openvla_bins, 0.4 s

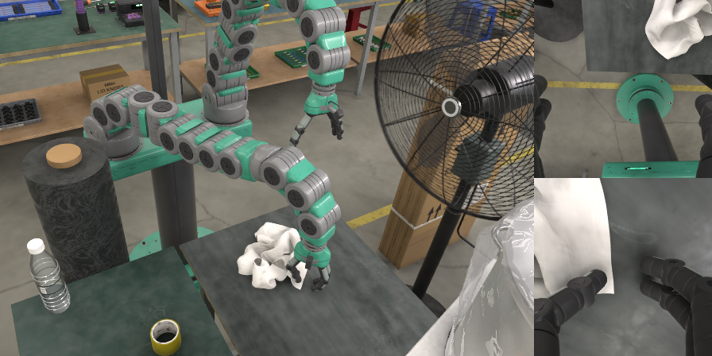R 108 277 1207, -7 77 64, 95 25 -20, 29, tips 0 -23 145, 12 23 146, -12 23 146. L 134 -107 1231, -6 77 63, -87 27 -41, 126, tips 0 75 145, 12 -74 147, -12 -74 147. Camera 989, 6 -77 -63

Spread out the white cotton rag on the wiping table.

124 121 124 128 128 131 62 128 127 128 128 128 128 128 128 128 128 128 128 128 128 128 255 128 128 128 128 128 128 128 128 128
